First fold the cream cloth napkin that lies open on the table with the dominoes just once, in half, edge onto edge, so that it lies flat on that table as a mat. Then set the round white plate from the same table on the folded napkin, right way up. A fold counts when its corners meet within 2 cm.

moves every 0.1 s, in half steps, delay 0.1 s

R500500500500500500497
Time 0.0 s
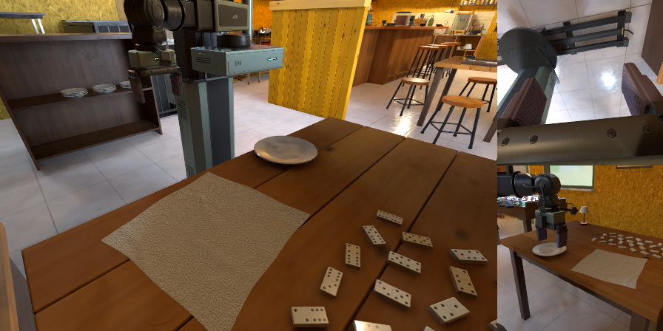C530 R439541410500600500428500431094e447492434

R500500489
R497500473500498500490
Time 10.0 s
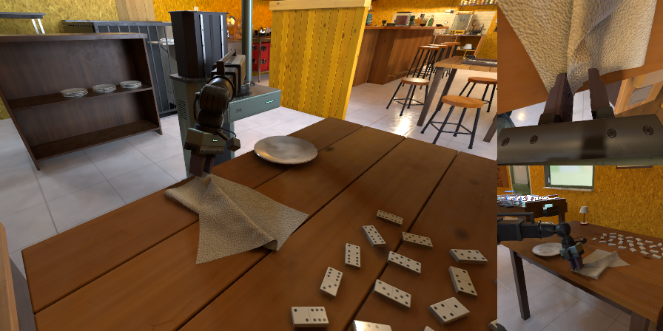C530 R465584383478592467448460424024e478539424

R501496503494500504500
R504490506489500507500
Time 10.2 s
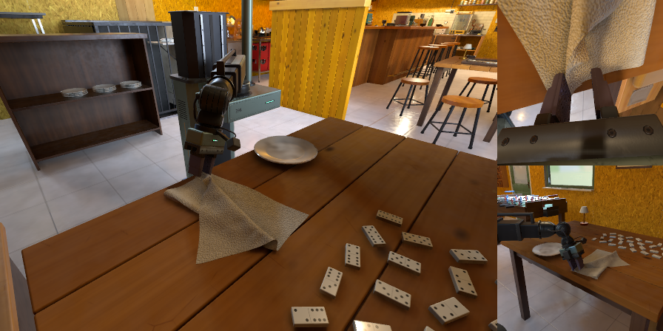C530 R465584383477591467448460425028e478539425

R507484509483500513500
R508476514477500517500
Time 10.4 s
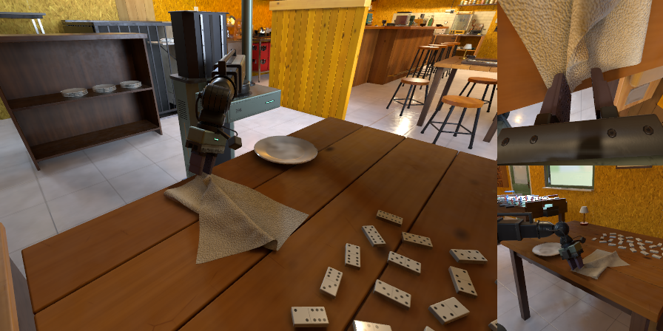C530 R466583384475590463449455426028e479539427

R508468514473500520500
R508468501473500516512
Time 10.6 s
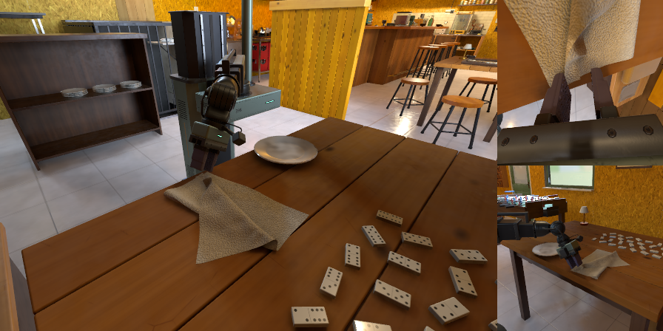C530 R467581385469584456452446430028e482539432

R510480465475500497500
R509492429480498480500
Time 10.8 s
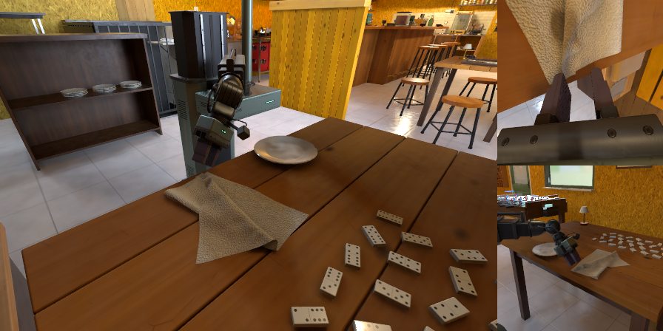C530 R468577386464577447456436437028e485539437

R508498407482498472500
R510494402483496470500
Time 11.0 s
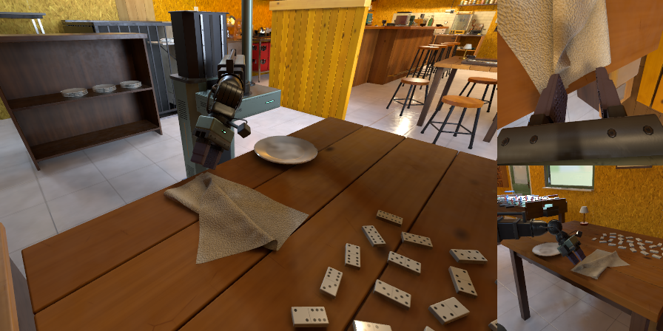C530 R469576378470575441452435441040e483539432

R510488402479496469500
R509486405479496469500
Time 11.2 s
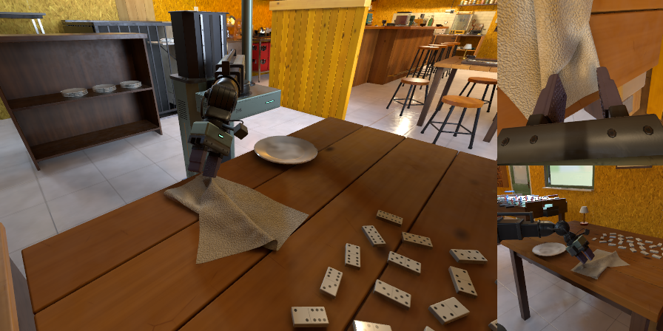C530 R470576368479574436445437445040e481539424

R513490413486494467500
R514494420492494465500
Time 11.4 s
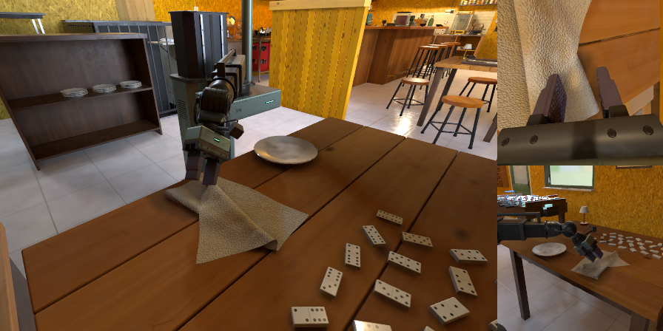C530 R471574357488571431439440449040e478539416

R516496427496494464500
R516500433502494465500
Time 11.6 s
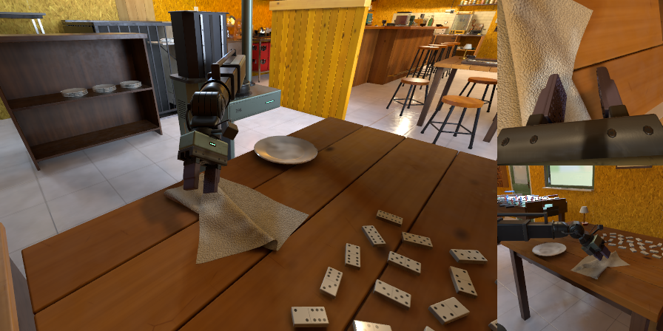C530 R473573348499570428432447449040e475539408

R514508443510496467500
R511514453519496471500
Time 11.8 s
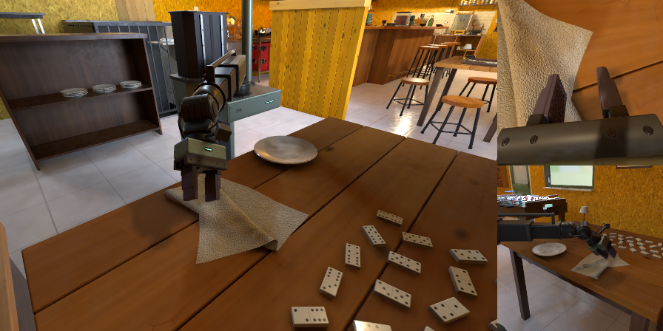C530 R475573341510570429427457447040e472539400

R506516462525496473500
R502516465524496475500
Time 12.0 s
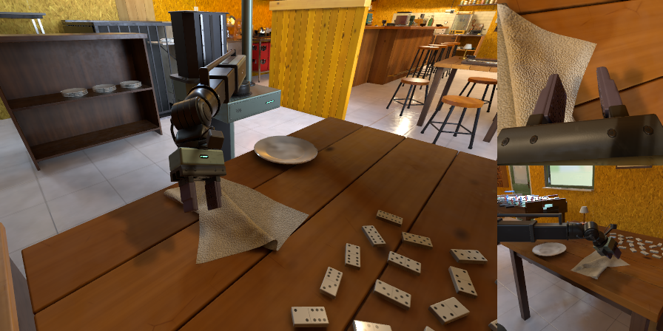C530 R476575335519573434423469444040e469539392

R500514464523496477500
R500508464520498480500
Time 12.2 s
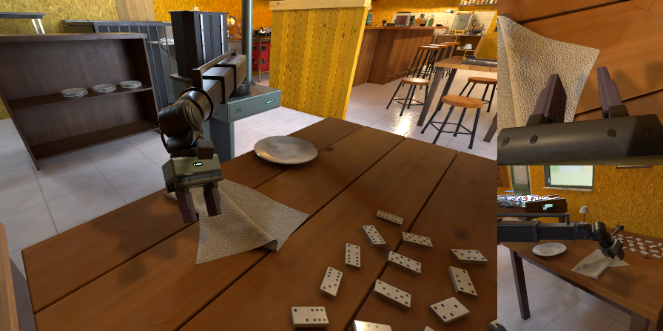C530 R476577332527577442421482441040e466539385

R500502470514500484500
R501500479509500488500
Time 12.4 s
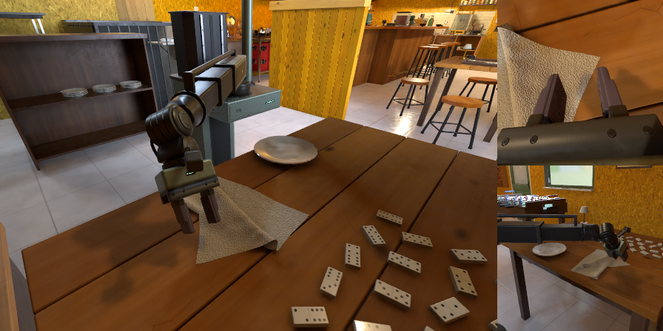C530 R476578327533579448421493439040e463540378

R500500489
hold
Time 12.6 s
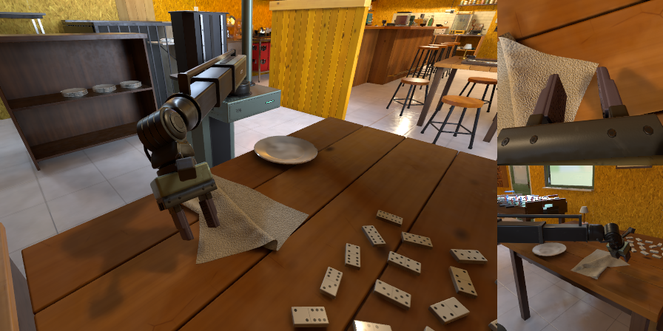C530 R477578325537579451421499439040e462540374

hold
R503504499503500503500
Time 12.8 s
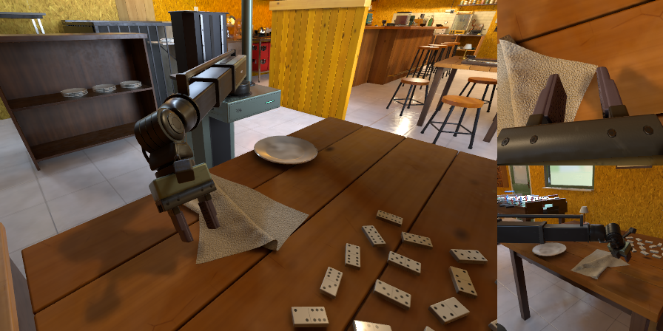C530 R477578325538579451421500439040e462540373

R503510497509500505500
R504516495516500510500
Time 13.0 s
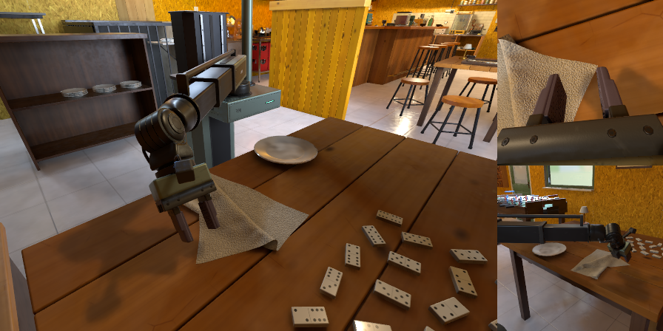C530 R477578325537580452421500439040e462540373

R505522493518500515500
R507524492521500518500
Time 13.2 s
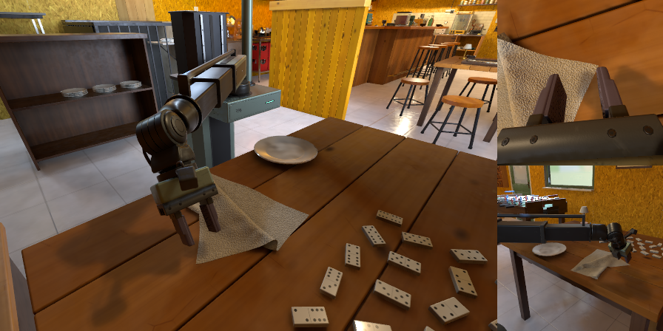C530 R477580324534583456421500439040e464539370

R507524494525500520500
R504522495527500520500
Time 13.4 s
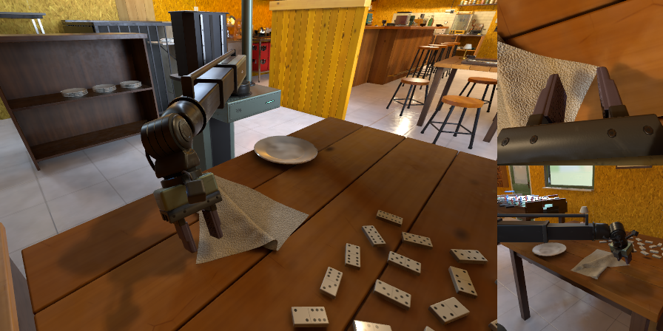C530 R478583323528589463421500439040e467540366

R504520495527500520500
R503516497527500520500
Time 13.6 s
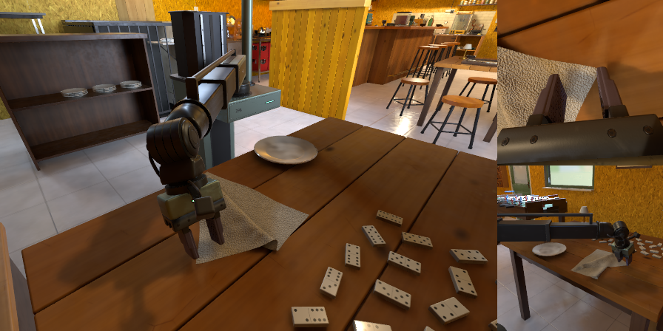C530 R478585323521594472421500439040e470539361

R501512498527500520500
R501508498525500518500
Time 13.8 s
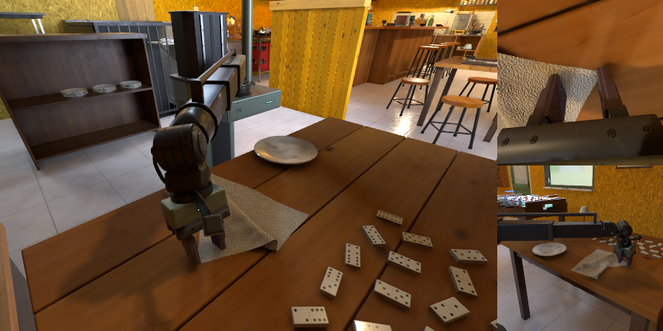C530 R479587322514597482421500439040e473539356

R501508498522500516500
R501506498515500512500
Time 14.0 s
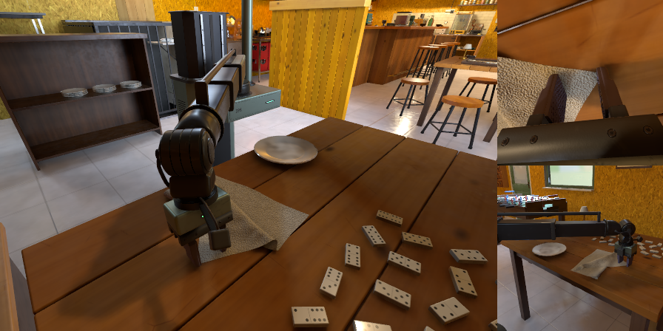C530 R479588322507599492421501439040e476539351

R502504501508500507490
R504502501502500505500
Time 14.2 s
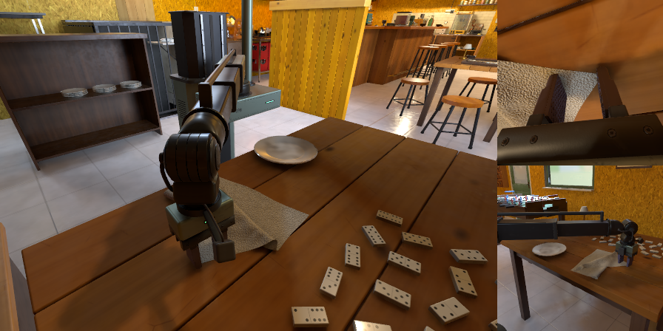C530 R479588322502600499421501439040e478539348

R507502505501500503490
R511502506
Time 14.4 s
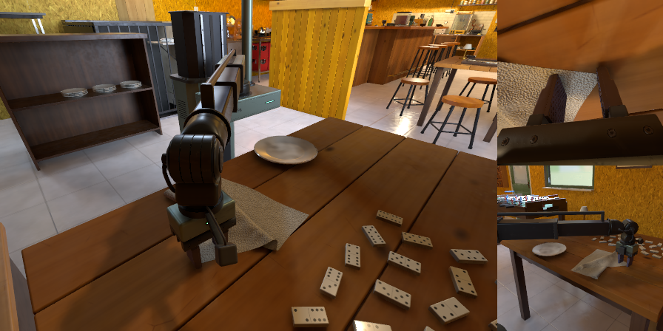C530 R479588322500600500421500439040e479539347

R511502506
R509502505500498500490
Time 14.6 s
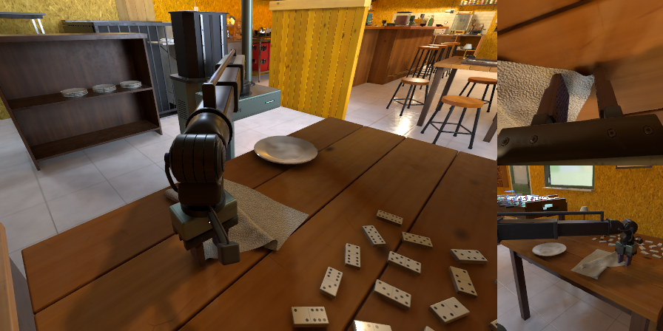C530 R480588323500600500421500439030e480539348

R511502506500498500490
R511502506500500500490
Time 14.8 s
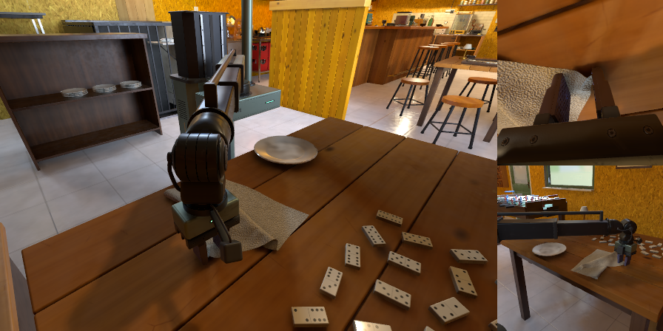C530 R480588324500600500421500439030e481539349

R509502505
hold
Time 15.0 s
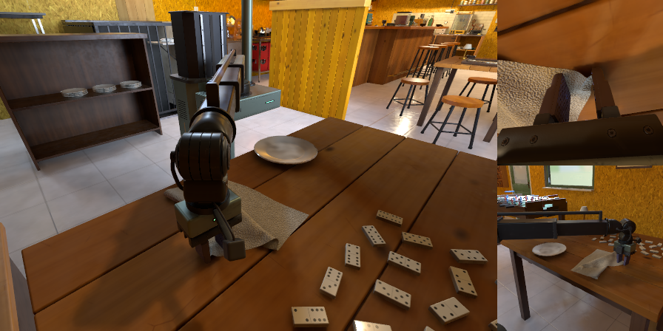C530 R481588324500600500421500439030e482539349

R503502499499500502490
R501502498496500505490
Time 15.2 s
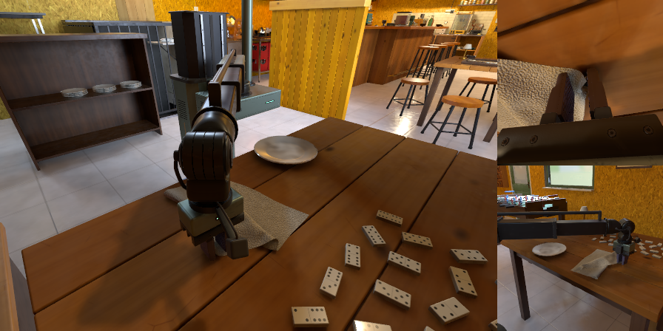C530 R482588325500600500421500439020e482540350

R501502498493500508490
R501500498488500517500
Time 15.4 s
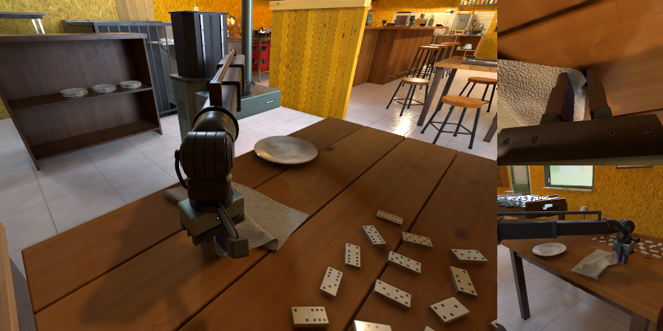C530 R482588325499600499421498439020e483539350

R501498498483500524500
R499494497479500528495
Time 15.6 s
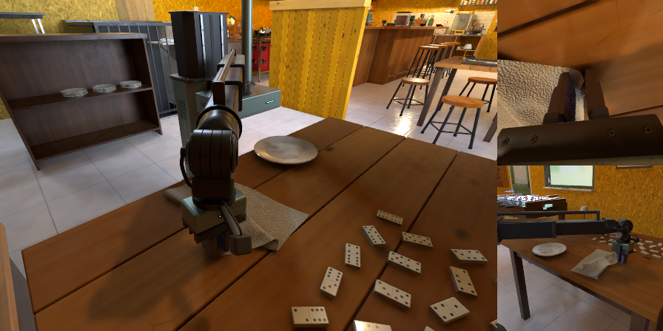C530 R482588325494600495421492439010e485539352

R501488498476500530495
R504480501476500532500
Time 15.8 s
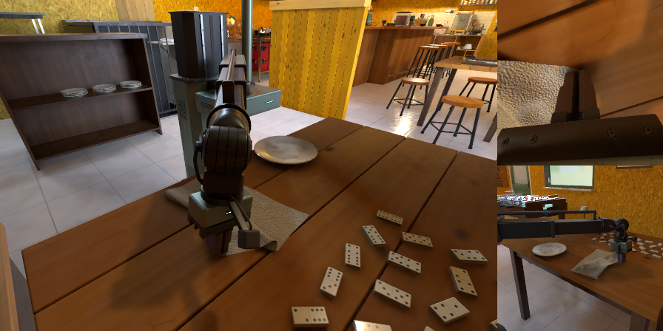C530 R482587325484598488422480440003e489540356

R509476505476500532500
R514474507476502530500
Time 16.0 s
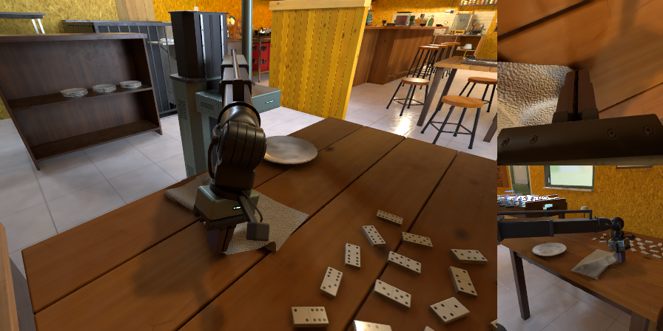C530 R483585325473594480425466443002e494539360

R520470509478502530500
R529466515479504529500
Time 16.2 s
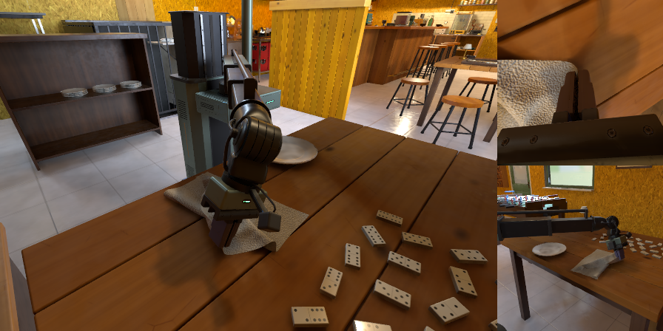C530 R484583326462588472429453447002e500540365

R540464523479508529500
R558466534485510524500
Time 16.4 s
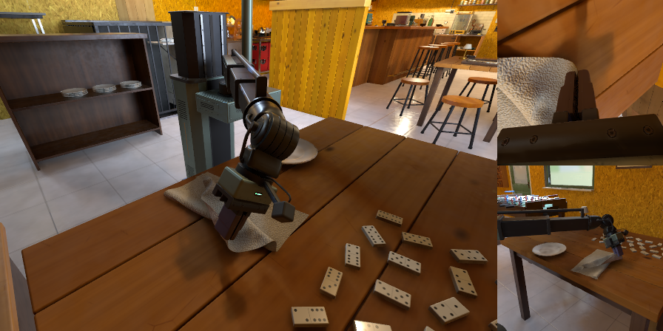C530 R487579327453581466435442452002e507540369

R573476539489512517500
R582488545490512505500
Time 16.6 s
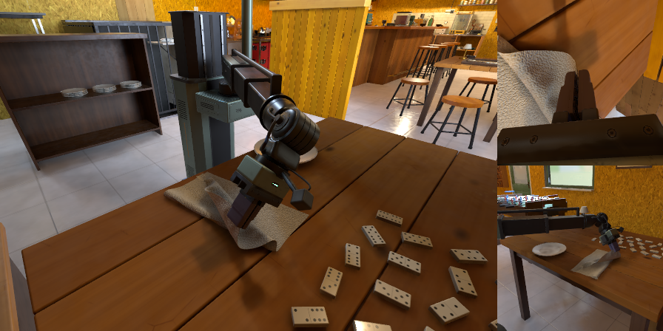C530 R493575331444574463439433459002e516539374

R582502545490508492500
R569512538490504479500
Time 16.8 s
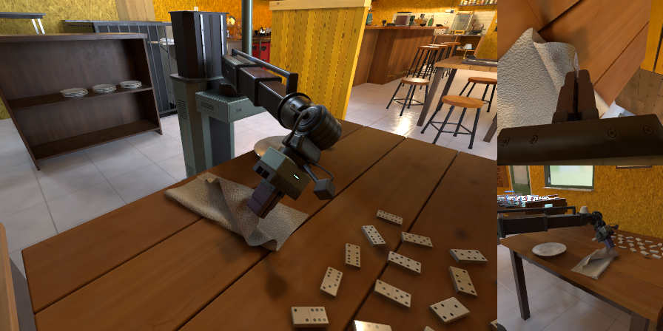C530 R502574336440571462439429464002e525539378

R557520531490500469500
R540522523490496464500
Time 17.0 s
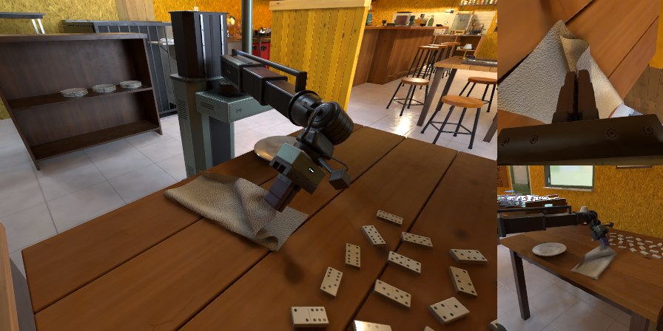C530 R510575340444573461434432468002e530539384

R528522517492494465500
R521522512494494464500
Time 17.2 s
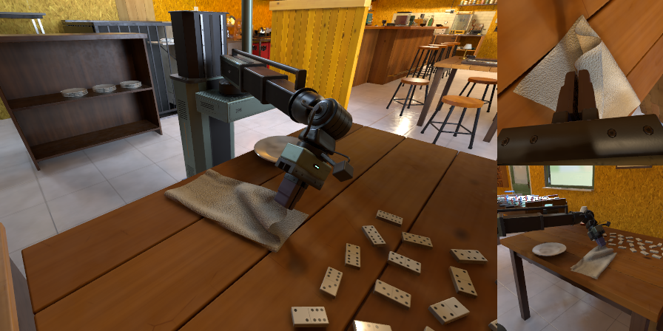C530 R515577343455578457425440470002e530539388

R516518508499492463500
R512518507503492463500
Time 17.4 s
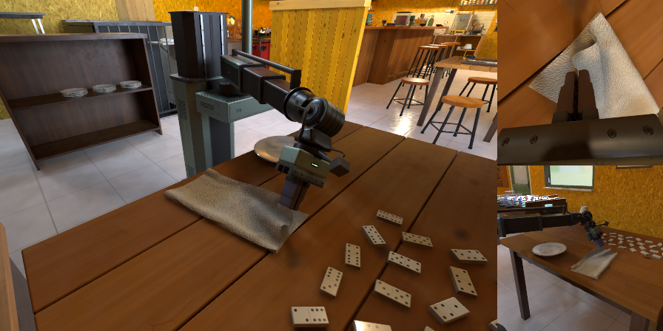C530 R518580345466582454419450470002e527540391

R511518506507494464500
R509518505512494466500
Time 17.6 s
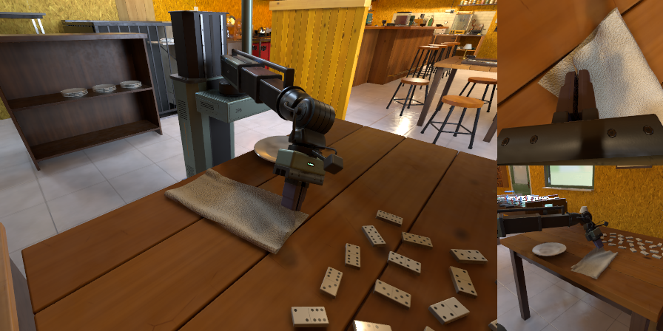C530 R519581346479586454414462467002e523539392

R508516503517494466500
R506512502518494468500
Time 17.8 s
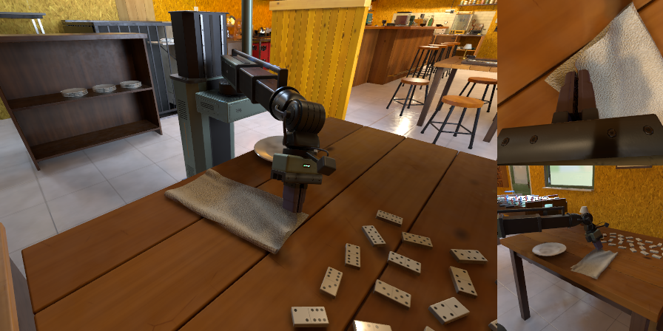C530 R520583346491590458410474464002e519540391

R502508501516496474500
R500504500513496481500
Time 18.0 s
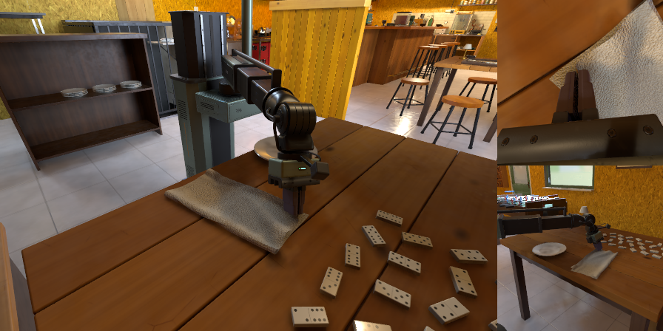C530 R521585347503593464409487461002e515539389

R500504500511496487500
R500502500
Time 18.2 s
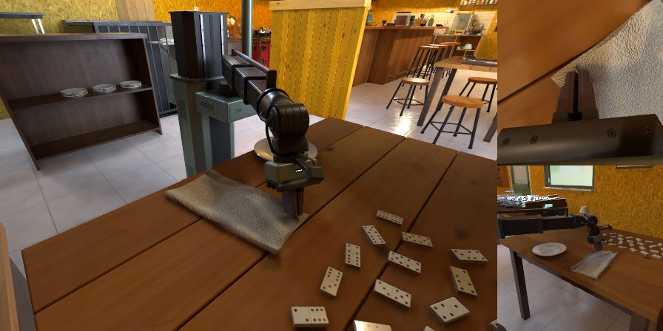C530 R521585347510594469409496459002e512539387

hold
hold
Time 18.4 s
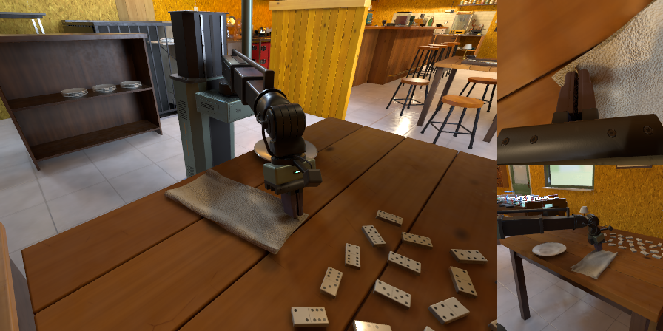C530 R521586347513595471409500458002e511540385

hold
R500500500500500500534
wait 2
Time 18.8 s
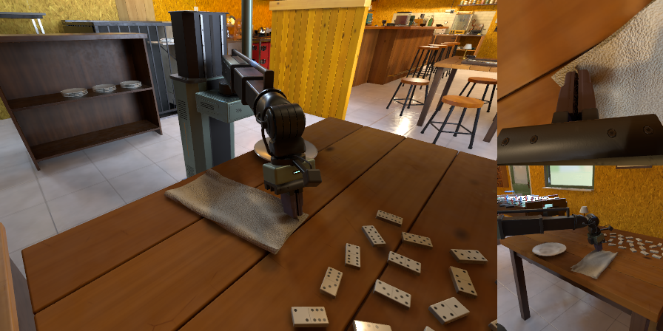C530 R521586347513595471409500458002e510540385

hold
hold
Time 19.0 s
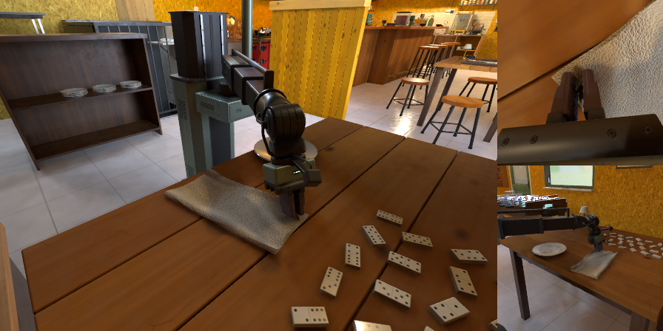C530 R521586347513595471409500458018e510540385

hold
R508500496
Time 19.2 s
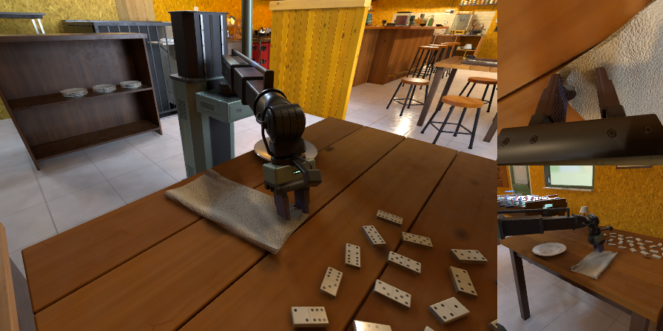C530 R521586347513595471409500458036e510540385

R520500492
R532500493
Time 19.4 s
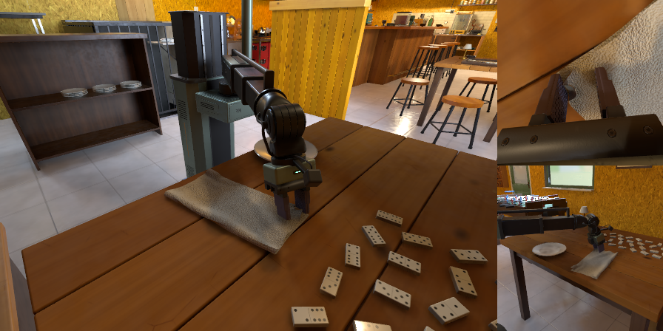C530 R522586346513595471409500458036e511540385

R539500497
R540500506
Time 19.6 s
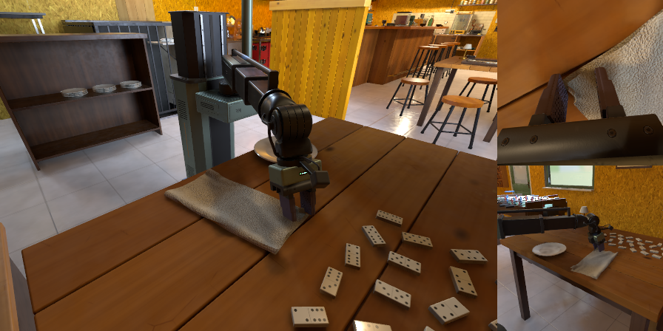C530 R525586346513595471409500458036e514540384

R539500514
R538498518498500499500
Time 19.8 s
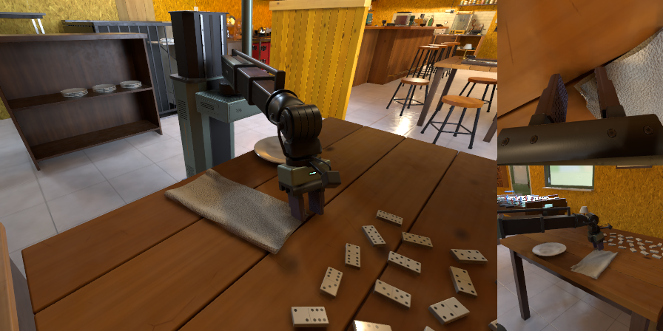C530 R530586346513595471409500458036e518540385

R534496517495502502500
R527494512487502506500
